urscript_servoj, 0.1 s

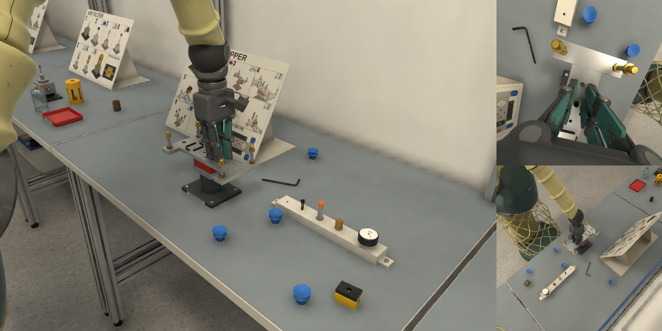R joints 143 -6 6 114 -5 -30 118, 663 -148 127, -2 -7 -100, -96 27 0, 16. Torso joints 643. Camera -61 -647 576, 76 44 -48, 50 -87 -1
servoj([2.4997, -0.1102, 0.1031, 1.9979, -0.0803, -0.5229, 2.0644])
rq_move(218)
set_torso([0.643])

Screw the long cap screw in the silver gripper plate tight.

servoj([2.4889, -0.0248, 0.1639, 1.9969, -0.3138, -0.5107, 1.7846])
